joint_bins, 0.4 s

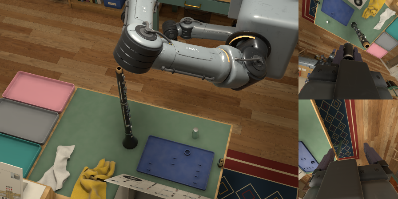R joints -7 0 1 97 -26 -90 24, 385 -219 210, 0 0 -100, 0 -100 0, 94. L joints 127 33 -114 122 -71 23 -74, 404 140 606, 1 -1 -100, 94 33 1, 30. Torso joints 744. Base. Camera 53 967 1592, 21 -55 -81, -95 -31 -4

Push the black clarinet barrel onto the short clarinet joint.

128 128 128 128 128 128 128 255 127 127 114 89 124 134 59 0 128 128 128 128
